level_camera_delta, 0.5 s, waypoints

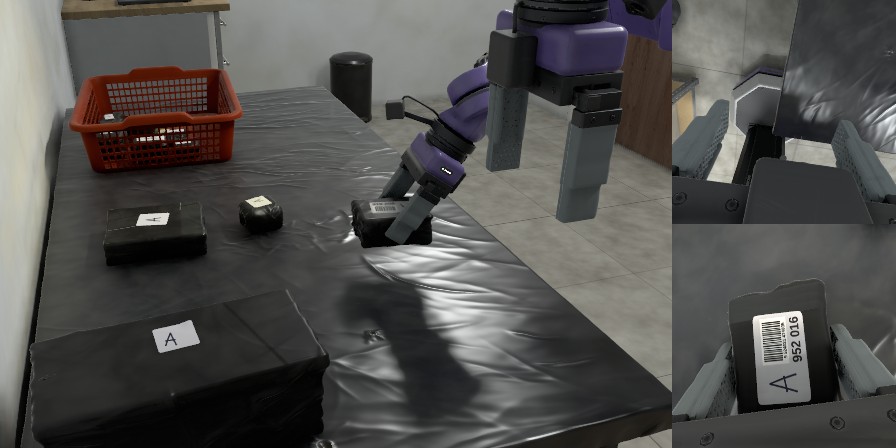R 75 427 875, -56 82 -8, -15 0 99, 79. L 157 208 499, 0 100 0, -30 0 95, 94. Camera 501, 0 44 90, 100 1 0

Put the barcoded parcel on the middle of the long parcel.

R397420348500486501490 L500500500
